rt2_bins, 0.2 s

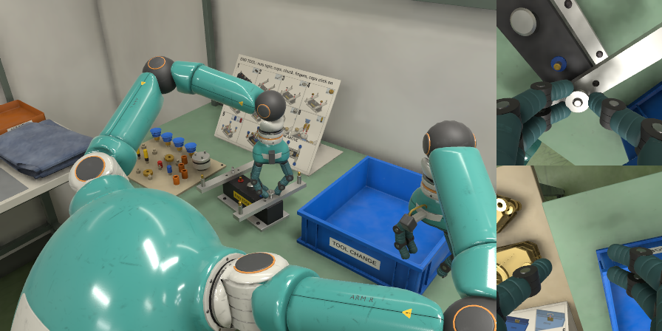R 368 -380 183, 0 0 -100, 15 99 0, 51, tips 0 -34 145, 12 34 147, -12 34 147. L 451 63 93, -1 0 -100, 71 -71 -1, 13, tips 0 16 145, 12 -13 146, -12 -15 146. Camera -286 -602 774, 60 61 -52, 69 -72 -4

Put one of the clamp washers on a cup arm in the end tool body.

0 128 128 128 128 128 128 153 128 128 128 128 128 128 128 128 128 128 127 131 128 128 128 255 128 128 128 128 128 128 128 128 128
